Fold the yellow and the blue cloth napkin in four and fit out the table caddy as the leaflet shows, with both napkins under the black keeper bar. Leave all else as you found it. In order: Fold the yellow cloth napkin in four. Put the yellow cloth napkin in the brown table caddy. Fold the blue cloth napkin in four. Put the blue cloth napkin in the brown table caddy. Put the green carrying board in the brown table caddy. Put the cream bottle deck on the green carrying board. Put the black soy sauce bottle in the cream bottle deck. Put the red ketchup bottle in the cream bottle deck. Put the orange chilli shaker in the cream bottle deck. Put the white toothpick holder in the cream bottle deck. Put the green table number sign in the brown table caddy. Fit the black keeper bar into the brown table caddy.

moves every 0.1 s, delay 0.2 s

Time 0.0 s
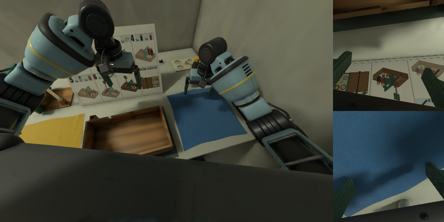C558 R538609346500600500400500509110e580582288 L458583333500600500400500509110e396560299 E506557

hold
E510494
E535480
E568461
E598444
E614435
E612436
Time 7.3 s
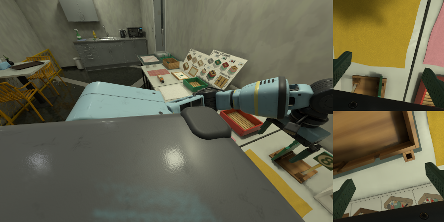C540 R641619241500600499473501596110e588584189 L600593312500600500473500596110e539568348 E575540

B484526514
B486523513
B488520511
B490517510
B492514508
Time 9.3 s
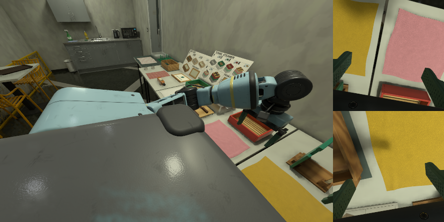C540 R633619278500600500449501586110e596585214 L575593336500600500448500586110e507568354 E560540

E349500
E360500
E381500
E411500
E446500
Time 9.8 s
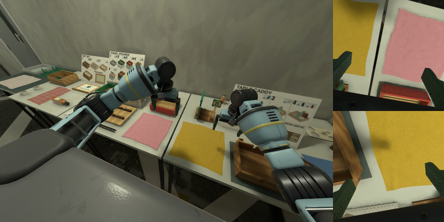C540 R560619359501600500403501524110e579585287 L479593358500600500403500524110e417568323 E514540

hold
hold
hold
hold
hold
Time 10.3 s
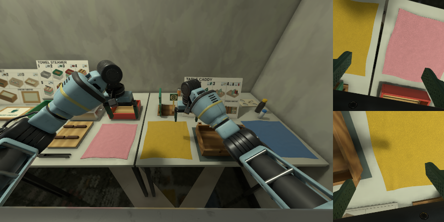C540 R527619370501600500400501499110e563585305 L448593349500600500400500499110e397568300 E500540

hold
B501500500
B509500500
B523500500
B536501499
B540501499
B533501499
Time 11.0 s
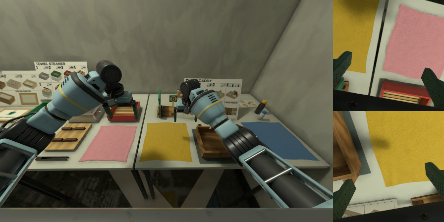C540 R527618371500600501400500499110e563585307 L448592350500600501400500499110e397568301 E500540

B517500500
hold
hold
hold
hold
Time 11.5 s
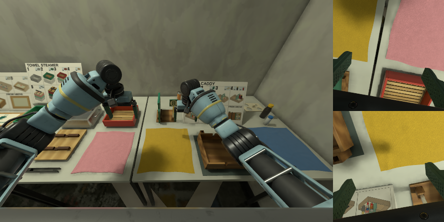C540 R527618370500600500400500499110e563584306 L448592349500600500400500499110e397568301 E500540

hold
hold
hold
hold
hold
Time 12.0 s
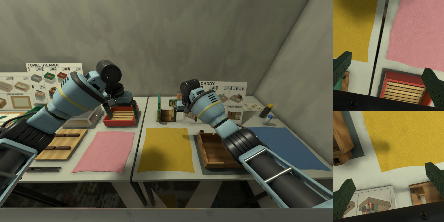C540 R527619370501600500400501499110e563585306 L448593349500600500400500499110e397568300 E500540

hold
R500509499499500500500e498510500 L500508500499500500500e499507502
R500521498498500500500e496528502 L500520500498500500500e496517507
R500529498e496542504 L500528500e493526511
R500522501e504539508 L500521501e491524512
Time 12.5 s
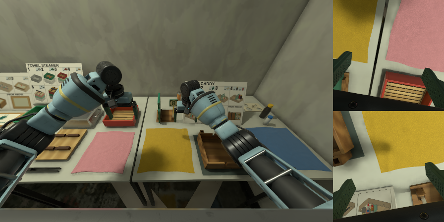C540 R527622367500600498400500499110e562588303 L448596347500600498400500499110e396570298 E500540

R500507503502500500500e513524512 L500508501502500500500e491515511
R501498502502500500500e514509511 L500500499502500500500
R500493501502500500500 L500495499502500500500
hold
hold
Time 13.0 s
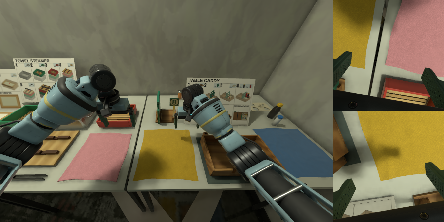C540 R527617357500600501400500499110e566590297 L448591336500600501400500499110e393568292 E500540

hold
hold
R499500491501500500497e511500499 L504502503501500500497e501496502
R497499481502500500491e521502496 L509504507502500500491
R496498471503500500500e526504494 L514506511503500500500e506492506
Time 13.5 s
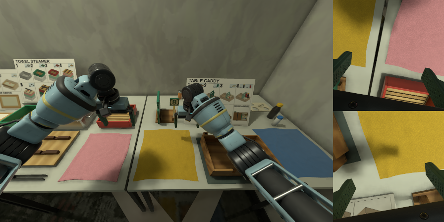C540 R526617356501600501400501499110e568590296 L449592337500600501400500499107e393568292 E500540

R494498463503500500493e527506492 L518510514503500500493e507490507
R494498460503500500500e526505492 L519510515504500500500e509490508
R494496460503500501494e523502493 L518510514505500500494e509491507
R494496459503500501500e520500494 L518510514505500500500
R493496459503500500494e517499495 L519510514504501500494
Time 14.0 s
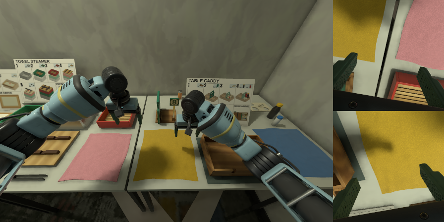C540 R524616337500600508400500499088e582592293 L458596344499600508400499499088e398563296 E500540

R493496460503500500500e514497497 L520510515504501499500
R493495461504500500494e511495499 L520510515505500499494
R491498464504501500500e508492502 L521512513505500500500
R488501468503500501491e503489505 L524514513504500500491
R484504476e496490508 L527516513
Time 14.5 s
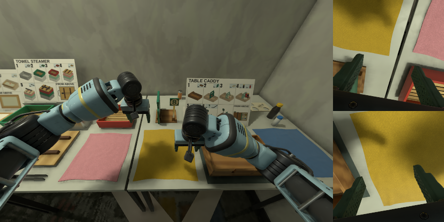C540 R520614316500599516400500500076e589590292 L468602352500599516400500500076e407564300 E500540

R480507482500500500492e489491509 L529519512501500500492
R477509486e485491510 L532521511
R476509489499500500491e484491510 L534521510500500500491
R477511490e483492509 L535523509
R478512490500500500494e483492508 L534522510501500500494
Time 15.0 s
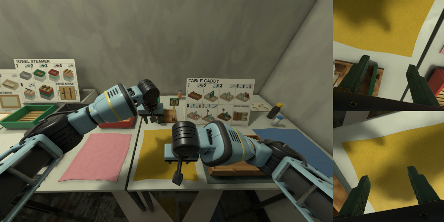C540 R509618306500598517400500499050e583585297 L485613358500599517400500500050e423568304 E500540

R480516491e486493507 L528524508
R484520493e489496505 L522527506
R489523496 L513530504
R494524498500500501500 L507529502
R498521498 L502523501
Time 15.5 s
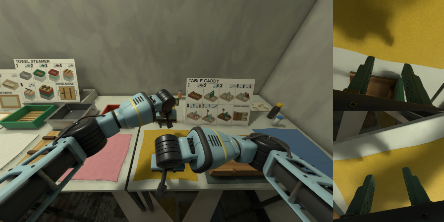C540 R500627302501598517400501500044e575583299 L498626362499599517400499500044e439572304 E500540

R500516499 L501517500
R500508500 L501509500
R500503500
hold
hold
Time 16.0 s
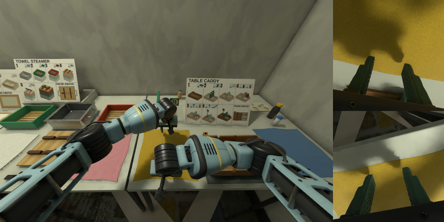C540 R499634301500598517400500500044e576587298 L499634362500598518400500500044e441576302 E500540

E500501
E500515
E500536
E500550
E500544
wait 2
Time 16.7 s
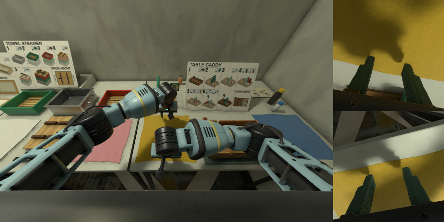C550 R499631303500598517400500499044e576584299 L499631364500598518400500500044e441573304 E500550

hold
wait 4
R500501500 L500500501
R500502501 L499501502
R500503501 L499502503
R500504501 L499504503
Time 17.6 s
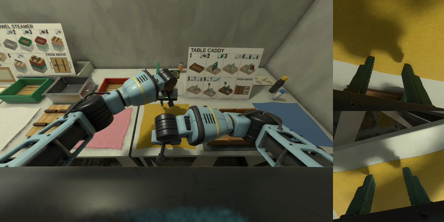C552 R499631304500598517400500499044e576583300 L499630365500598518400500500044e441572305 E500552

R500504501 L500505503
R500505502e500498501 L499505503
R500505502 L499505503499500500500
R500505502 L499505503
R500506501 L500505502
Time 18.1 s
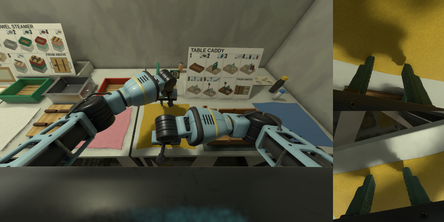C552 R499633304500598517400500499044e576583300 L499633367500598517400500500044e443573304 E500552

R500506500 L500505501
R499506500 L500505500
R500506500 L500505500
R500500500 L500500500
hold
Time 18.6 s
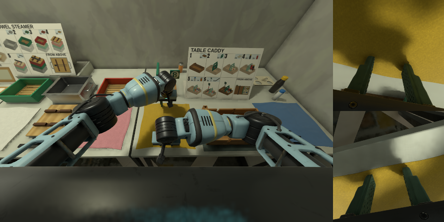C552 R499636305500598517400500499044e576584299 L498635367500599517400500500044e444573304 E500552

hold
hold
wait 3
R500501500 L500501500
R500502500 L500502500
L500503500
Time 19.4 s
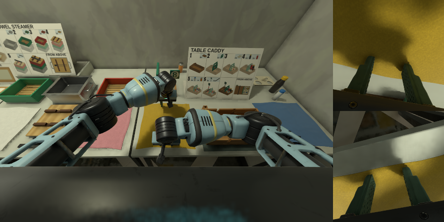C552 R499636305500598517400500499044e576584299 L498635367500599517400500500044e444573304 E500552

R500503501 L500504501
L500505501
R500503500500500500494 L500504500500500500494
hold
hold
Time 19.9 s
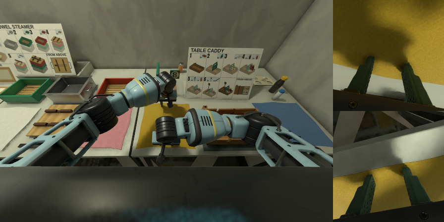C552 R499636305500598517400500499044e576584300 L499636368500599517400500500041e444574304 E500552

hold
R500503501500500500496 L499504500500500500496
hold
R500502501500500500495 L499503500500500500496
hold
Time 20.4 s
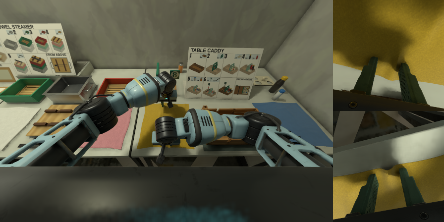C552 R499636305500598518400500499034e576584299 L499636368500598517400500500034e444574304 E500552

R500503500500500500496 L499504501500500500495
hold
R500503500500500500495 L499503500499500500496
hold
R501503500499500500496 L500504500500500500495
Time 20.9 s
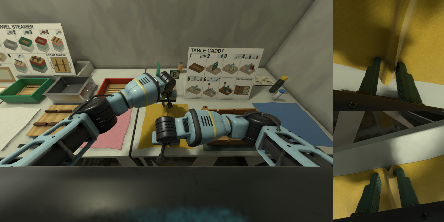C552 R499636305500598518400500499021e576584299 L499636368500598517400500500021e444574304 E500552

hold
R500502500500500500495 L499503500500499500496
R500503501
R500503501500500500497 L499504500500500500496
hold
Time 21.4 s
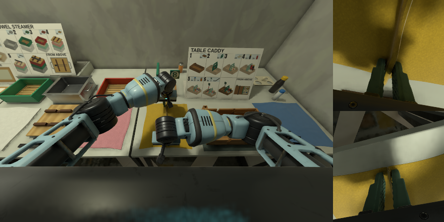C552 R499636305500598517400500499012e576584299 L499636368500598517400500499013e444574304 E500552

R500503500500500500497 L499504500500500500497
hold
hold
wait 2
L500504500499500501490
hold
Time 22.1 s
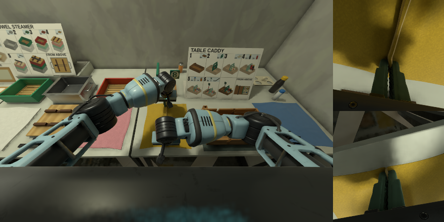C552 R499636305500598518400500500002e576584299 L498636368500598518400500500005e444574304 E500552

hold
L499504500500500500500
R501504500
hold
R501503500
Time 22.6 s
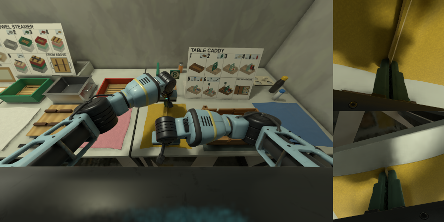C552 R499636305500598518400500499002e576584299 L499636368500598517400500500002e444574304 E500552

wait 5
R501504500
hold
hold
R501503500
hold
hold
hold
R501504500
hold
hold
R501503500
hold
hold
R500504500
hold
R501503500
hold
hold
hold
hold
R500504500
hold
hold
R501503500
hold
hold
hold
R500504500
hold
hold
R501503500
hold
hold
hold
R500504500
hold
hold
R500503500
hold
hold
hold
R501499500 L499500500
R501494500 L500494500
R501487501 L501487501
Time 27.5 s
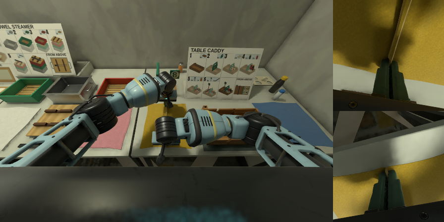C552 R499635305500598517400500499002e576584299 L499635367500598517400500500002e444574304 E500552

R502482500 L503482500
R503481500 L502480499
R503481500 L502480500
R504481500 L504481500
R505480500e503481508 L506481500
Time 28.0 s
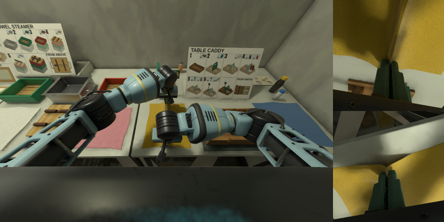C552 R500626305500598518400500499002e577581301 L499626367500599517400500500002e443570305 E500552

R506481500e505475510 L507482499
R506481500 L507481500
R507482499e505480506 L506482500
R507482500e506475506 L506481501
R507481500 L506481500
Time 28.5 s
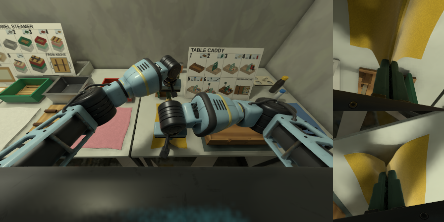C552 R504614305500598518400500499002e579570304 L503614367500599517400500500002e445565306 E500552

R507481500e506484502 L507481499
R508482499499500499500e506480503 L507482499
R508481500e507475503 L507480501
R507483500 L506483500
R506486500 L505486499
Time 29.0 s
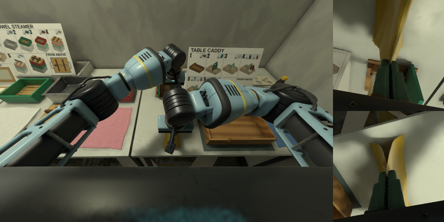C552 R507605305500599517400501499002e583559307 L506605368500599517400500500002e449559307 E500552

R504490500 L503490500
R502492500 L503492501
hold
hold
hold
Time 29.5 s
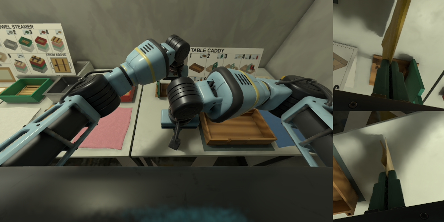C552 R509600305500599517400501499002e585556307 L508600368500599517400500500002e451556307 E500552

hold
hold
hold
hold
hold
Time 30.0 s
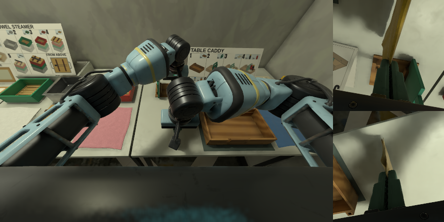C552 R509600305501599517400501500002e585556307 L508600368500599517400500500002e451556307 E500552

hold
hold
R498503500 L498503500500500499500
R495506499500500499500 L497506500500500498500
R492509499501501497500e486499504 L495510500500500496500
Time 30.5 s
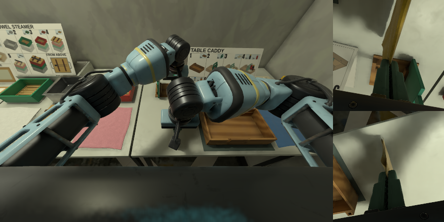C552 R509601305501599517400501499002e584556307 L508600368500599517400500500002e450556307 E500552

R490511499501501496500e483493506 L493513500501500495500
R489512499500500496500e482489506 L491514500501500496500
R488512499500500496500 L490512500500501496500e482508500
R489511500500501496500 L489511500500501496500
R489511500500501496500 L488512500500501496500
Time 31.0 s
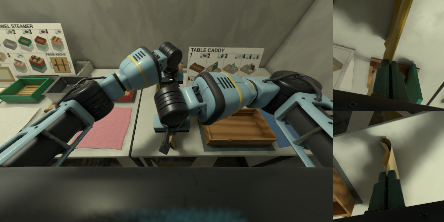C552 R504606304507598518400507500002e576553309 L504606367507598518400507500002e442562307 E500552

R489512500500501496500 L488513500500501496500
R489511500500501497500 L488512501500501496500
R488511500500500497500 L488511501500500496500
R487511500500500496500 L489511500500500496500
R488511499500501496500 L488511500500501496500
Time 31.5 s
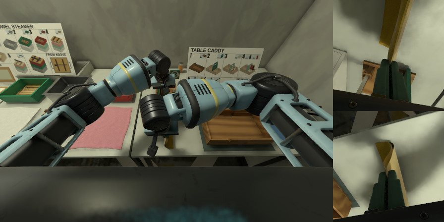C552 R498612305515597518401514502002e565556309 L498613367515597518401515502002e432568306 E500552

R489511499500501496500 L487511500500501496500
R489511500500500497500 L488511500500501496500
R488511500500500497500 L489511500500501496500
R488510499500501496500 L488511501500500496500
R488510499500501496500e481510496 L488511501500500496500
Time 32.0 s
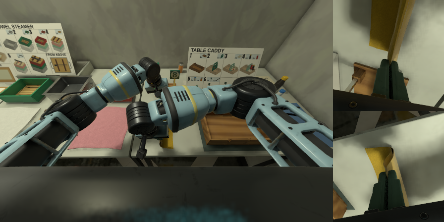C552 R491618304522596518402522503002e555559309 L491619367522596517402522503002e424573303 E500552

R488511499500501497500 L488511500500501496500
R488511499500501497500 L489511500500501496500
R488511499500500496500 L488511500500500496500
R489512499500500496500 L488511500500500496500
R489511500500501496500 L488511500500501497500
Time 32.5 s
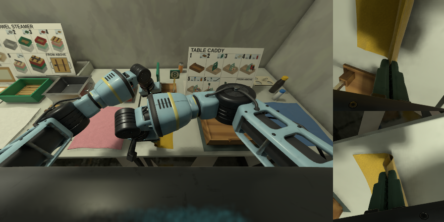C552 R485624304529594517404529505002e544563306 L485624367529594517404529504002e417578300 E500552

R488511500500501496500 L488510500500501497500
R488511500500500497500 L488511500500501496500
R488511499500500497500 L488511501500501496500
R489509500 L489509501500500497500
R490507500500500499500 L490508500
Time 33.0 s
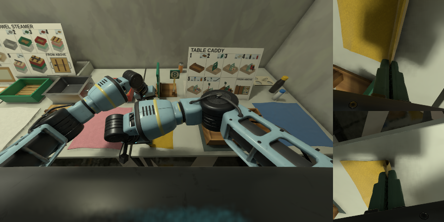C552 R478630304536592517407535506002e534566302 L478630367536592516407535506002e412581296 E500552

R492505500500500499500 L493506500501500499500
R494504499 L495504500
hold
R499501500 L499500501
hold
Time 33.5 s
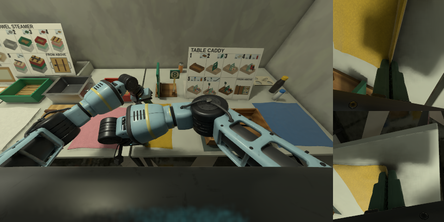C552 R475633304537591517407537506002e530567300 L475633367537591517407537506002e409583295 E500552

hold
R500500499500501500504 L500500500500500500514
R500500500500501500507 L501500499500500500508
hold
R501499501499500500507 L500500500500500500514
hold
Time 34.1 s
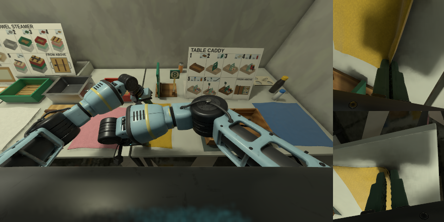C552 R474633304537591517407537506008e529567300 L475633367537591517407537506002e409583295 E500552

R500500501
Re501504499
Re502511497 L500500499
R500500500500500500506e503514496 L500500499499501500506
R499498501 L498498500
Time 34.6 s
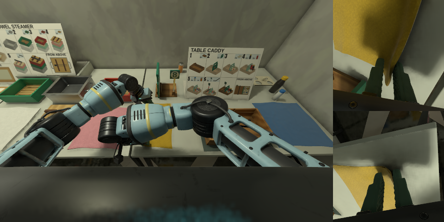C552 R475633304537591516407537506021e530570299 L475633367537591517407537506021e409583295 E500552

R497495501500500500506 L497495500500500500506
R496495501 L495494500
R497497500 L494494500e494494501
L496495500
R500499500
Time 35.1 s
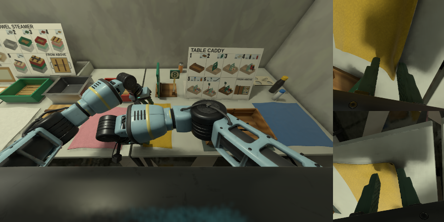C552 R473631305537591516407537506027e529571299 L473631367537591516407537506028e408582295 E500552

hold
hold
R503498501499498501516 L499498500500502501516
R507496502499494503500 L499496499501504502500
R512494504498490505500e523492512 L498494498502507503500
R515493505497488506500e528485515 L497493497502509503500
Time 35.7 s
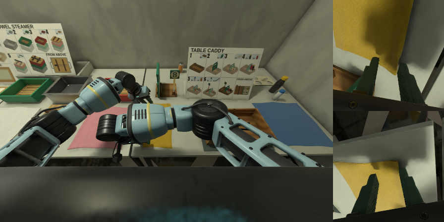C552 R475630305535592517406535502043e532570300 L472629367537592516407536509044e407580295 E500552

R517491504497487506500e531481515 L497491497502510503500
R516491503497487507500 L498491497502510504500
R516491503497487507500 L498491497502510504500
R517491503496487506500 L498492498502510503500
R516490504496487506500 L497492498501510503500
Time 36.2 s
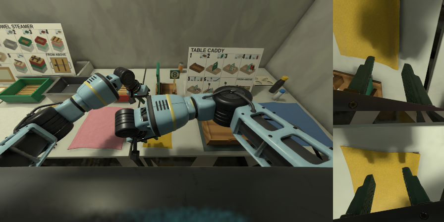C552 R483626307519597518405523477043e549563307 L471625365533593513408529527044e406577296 E500552

R516490504497487506500 L496492498502510504500
R516490504497487507500e534491502 L496492498502510504500
R517490503497487507500 L497492498502510503500
R517491503497486506500e535501497 L497491498502510503500
R517493503497486506500 L496491497502510504500
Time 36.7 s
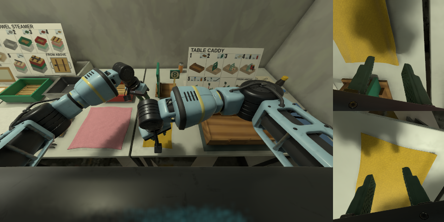C552 R492620309502599515412509453043e567560309 L469620364530595511413522545044e405574298 E500552

R516494504497487506500 L497491496502509504500
R514495506497487506500 L498494494502510503500
R510498509498487504500 L499497491502512502500
R506501511500486502500 L500500489502514501500
R504503513501486501500 L501503486502515501500
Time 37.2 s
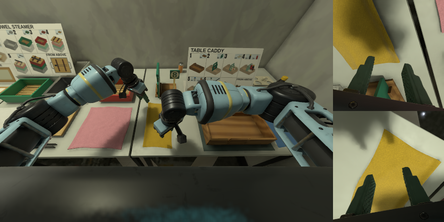C552 R500617313488599509428498430043e583561306 L468617360526596509425514564044e403572298 E500552

R502504514501487501500 L502505485502515501500
R502504514501487502500 L503504485502515501500
R502504514501486502500 L503504485503515501500
R502503514501486502500 L502504485503515501500
R501504514502486501500 L501504484502515501500
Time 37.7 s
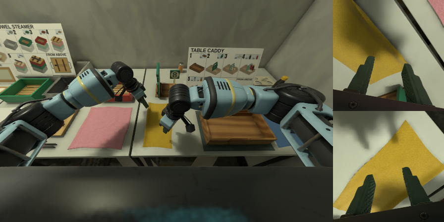C552 R501619320484598507447497415043e586561305 L469619353526596506443510582044e400573295 E500552

R502504513502486501500 L502503484502515501500
R502504513501486502500 L502504484502515501500
R502505514501487502500 L502504485502514501500e493499497
R502505514501486501500 L502505485502514501500
R502504514501486501500 L502504485503515501500
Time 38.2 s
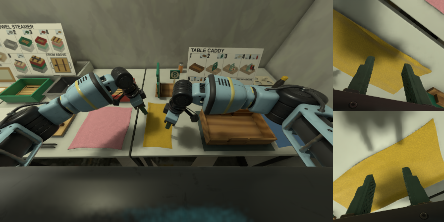C552 R502622327479598504471498404043e588562305 L470621345525597503468505595044e397574293 E500552

R502503514502487502500 L502504485503515500500
R502504512502488502500e500498500 L502504486502513500500
R502503511501489501500 L502504488501512501500
R501502508501492501500 L502502492501509501500
R501502505500495501500 L502502494501506500500
